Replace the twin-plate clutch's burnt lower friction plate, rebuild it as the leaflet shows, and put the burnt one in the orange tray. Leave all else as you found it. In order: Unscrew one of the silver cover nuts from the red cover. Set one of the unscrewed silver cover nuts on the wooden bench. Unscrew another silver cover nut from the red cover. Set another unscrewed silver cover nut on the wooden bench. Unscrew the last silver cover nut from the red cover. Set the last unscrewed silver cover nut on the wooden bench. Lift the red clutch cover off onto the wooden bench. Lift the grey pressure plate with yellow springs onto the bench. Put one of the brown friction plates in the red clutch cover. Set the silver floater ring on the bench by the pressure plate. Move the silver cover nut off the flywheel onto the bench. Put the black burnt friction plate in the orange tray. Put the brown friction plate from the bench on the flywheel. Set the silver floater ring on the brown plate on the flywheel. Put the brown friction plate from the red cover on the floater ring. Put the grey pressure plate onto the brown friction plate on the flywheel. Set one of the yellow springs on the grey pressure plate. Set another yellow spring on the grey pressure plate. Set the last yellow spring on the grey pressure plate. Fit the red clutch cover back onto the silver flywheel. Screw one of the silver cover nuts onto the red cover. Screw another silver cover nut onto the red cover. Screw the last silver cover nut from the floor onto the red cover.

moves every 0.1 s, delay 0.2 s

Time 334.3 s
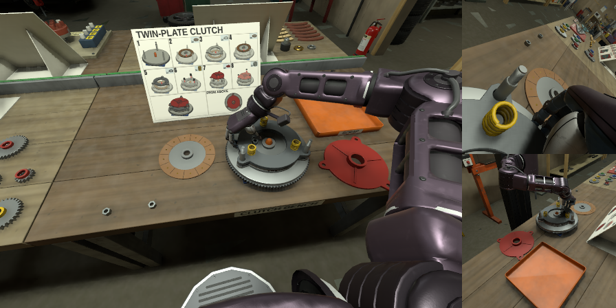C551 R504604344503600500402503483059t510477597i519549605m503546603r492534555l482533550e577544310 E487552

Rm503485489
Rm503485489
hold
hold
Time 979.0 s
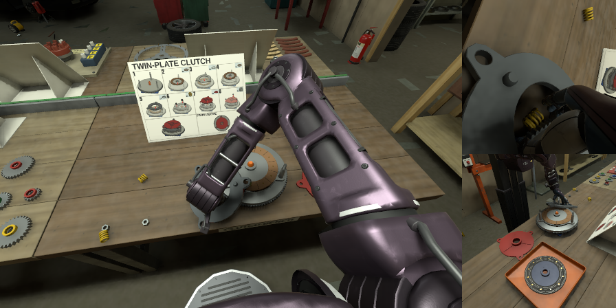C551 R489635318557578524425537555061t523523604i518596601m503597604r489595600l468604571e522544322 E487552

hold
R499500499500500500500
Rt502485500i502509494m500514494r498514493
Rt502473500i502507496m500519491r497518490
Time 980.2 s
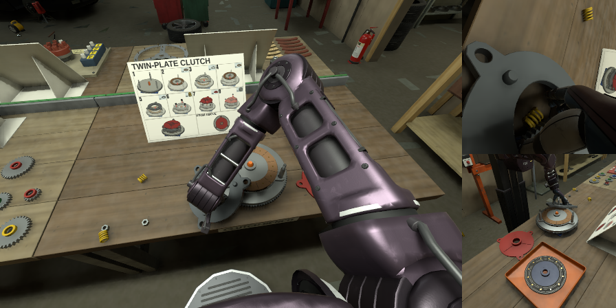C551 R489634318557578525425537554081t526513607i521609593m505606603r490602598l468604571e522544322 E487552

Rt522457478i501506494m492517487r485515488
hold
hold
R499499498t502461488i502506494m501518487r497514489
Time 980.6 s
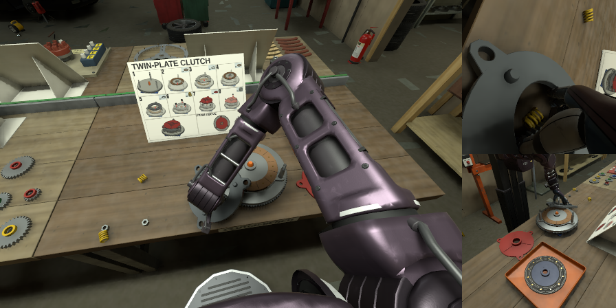C551 R489634318557578526424537554081t526512607i520611592m503607603r488602599l468604571e522544322 E487552

R499498498t506463488i504506494m503518487r497515488
R499497498t510463487i505506494m504518487r496516487
R499495498t514461486m502517487r493516487
R498493498t517459484i501506494m499517486r488516487
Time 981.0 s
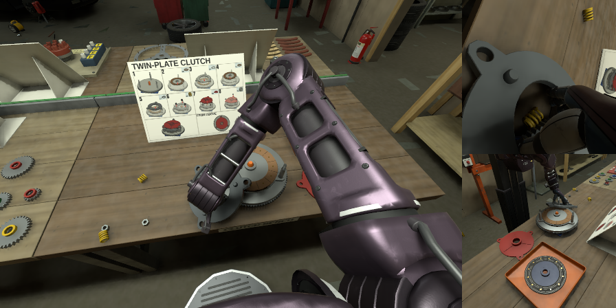C551 R489634318557578525425537555081t526515607i523611592m506609602r491603598l468604571e522544322 E487552

R498492498t519456482i497507494m494517486r485515487
R498491498
R498489498
R499489499
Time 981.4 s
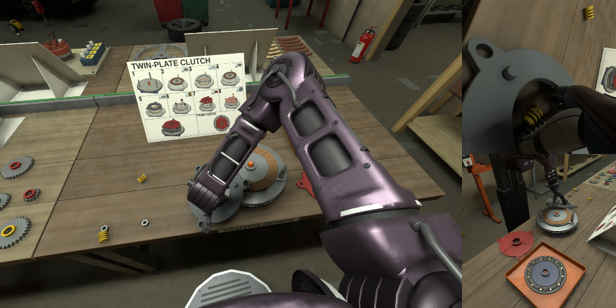C551 R490633317558578525425538554081t534516606i522612591m506610601r491602598l468604571e522543321 E487552

R499488500t489458490i499507493m495517486r490516488
R500489500t486458491i499506493m492517486r485515488
R500489500t486458490i498506493m490516485r485515487
R500490500t489455487m488513486r484514486
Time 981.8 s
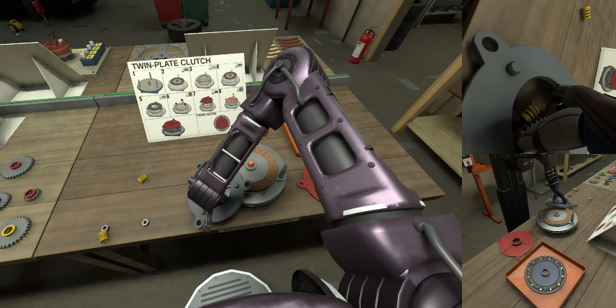C551 R490631318558578525425538554081t531518607i522613590m506615599r491605597l468604571e523541322 E487552

R498486499501500502500t490455489i502510490m490507492r484513486
R498487498t496454489i506513486m493506492r485513486
R498490498
Rt484456489i505507493m509507493r501514486
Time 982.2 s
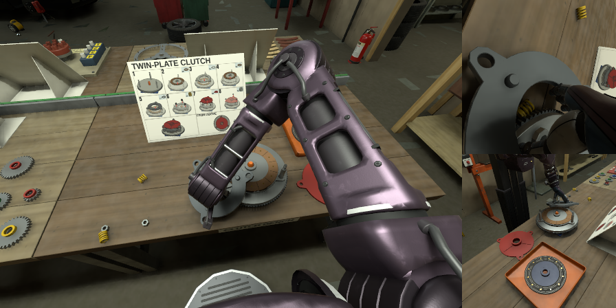C551 R491628318558578524425538554081t517521606i519613589m497620595r484609594l468604571e525538321 E487552

Rt481456489i506510488m515507493r503515485
R498495498502500502500t482456488i506511487m515506492r503515485
Rt484456486m513506492r496514485l500499501
Rt486456486i501513485m503506493r487514485l500496504
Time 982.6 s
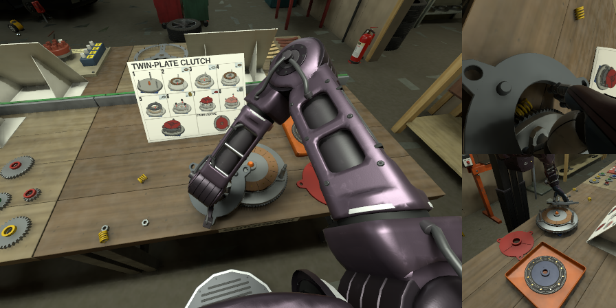C551 R491628318557578525425538555081t507521606i524613589m510621594r493612591l468605569e525538321 E487552

Rt490455487i496513485m493507493r484513485l500496504
R498500499500500501500t500473489i492510487m488507493r484512484l500499501
R498500500500500502500t506491497i492502496m491506492r484510484l500501499
R498498500499500504500t507497500i493498501m497504495r484510483l500503497
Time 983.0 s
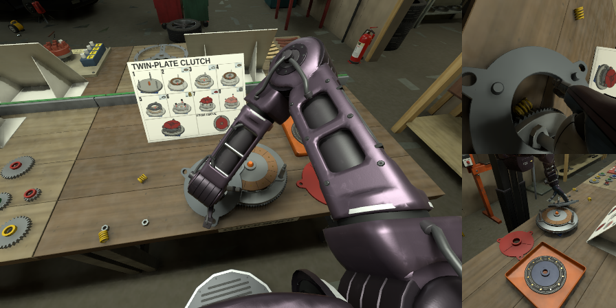C551 R491628318558578524425538554081t496480595i524623578m509626589r489619585l468602573e525538322 E487552

R498495500499500505500t505500501i498492509m500501498r484510483l502502498
R498494500499500506500t504501501i503493509r485509483
R497493500499500506500t502501501i505497505l503500500
R498492500499500507500i504500501r488509483l504499502
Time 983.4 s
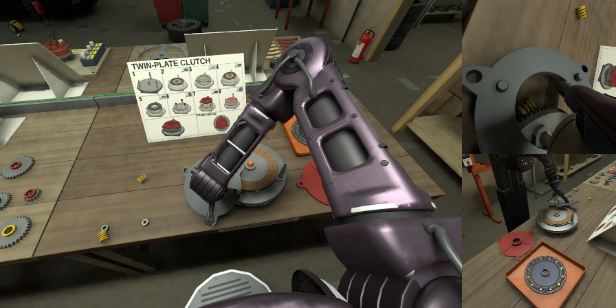C551 R492628318556580520425540553081t504475594i517618583m504628587r484621582l467605569e528538322 E487552

R498492500498501507500r490509484l504497505
R499492500498501508500i501500500r492509485l503495506
R499493500498502508500r494508489l502492509
R499492500497502508500r495507491l499492509e523501499
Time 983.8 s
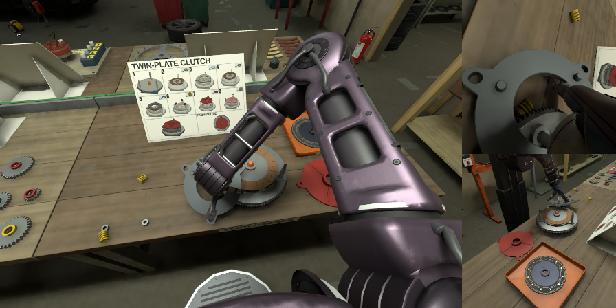C551 R492627319553584515424539552081t505475595i521619584m504628587r484620582l469606569e532537322 E487552

R500492500497502508500r496507491l497491509e526504499
R500494501496503508500r498506491l497499501e526507499
R501496501495503506500r504498503l499504495e524508499
R500496500495503506500r505496506l500505494e521508498
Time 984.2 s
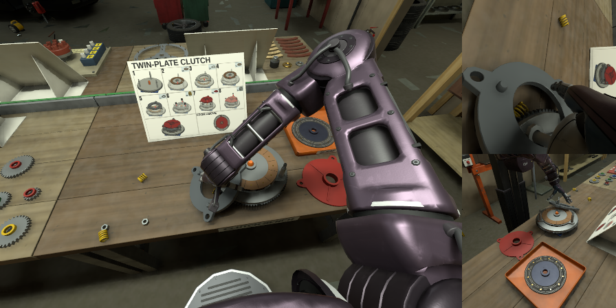C551 R491624319545589510422534552081t505475595i522619584m504628587r480626575l468597578e540536322 E487552

R500496499495503506500r503496507l500504496e519507497
R500497498495504505500r502497504l500502498e515506497
R500496499495504504500l500501499e514503498
R500496499496504504500e512501498
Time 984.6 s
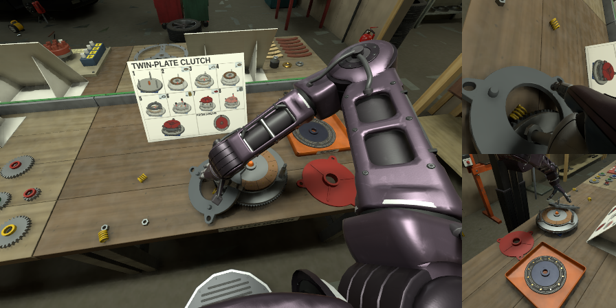C551 R491622319537593500421531553081t505475595i522619584m504628587r485622581l467603572e550539321 E487552

R500496500496504504500
R500498499496503504500
R500497500497503503500
R500497499497503502500
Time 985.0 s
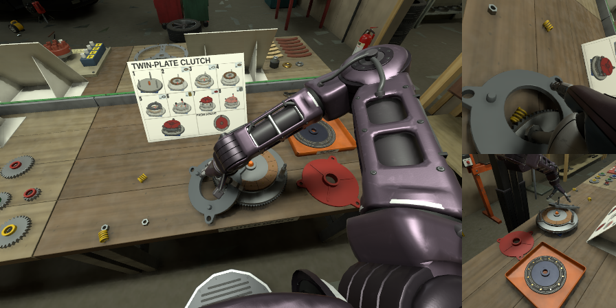C551 R492621319531595493422530556081t505475595i522619584m504628587r485621582l468604571e554540320 E487552

R500497499497503502500
hold
hold
hold
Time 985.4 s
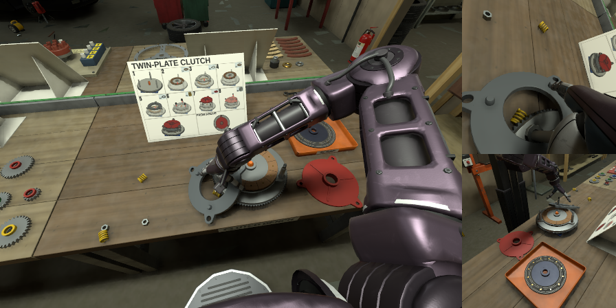C551 R492620319528595488424530557081t505475595i522619584m504628587r485621582l468604571e556540319 E487552

R498499499501500499500
R496498498503499498500
R493497498504498497500
R492498498505498497500
R491499498506498496500
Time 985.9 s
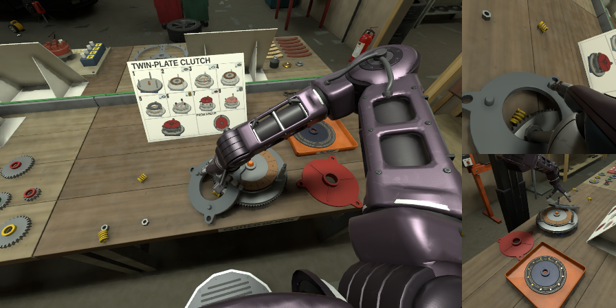C551 R491620319530595491424530557081t505475595i522619584m504628587r485621582l468604571e554539320 E487552

R490501498507498495500
R490502498507498495500
R490504498508498495500
R490506499508497495500
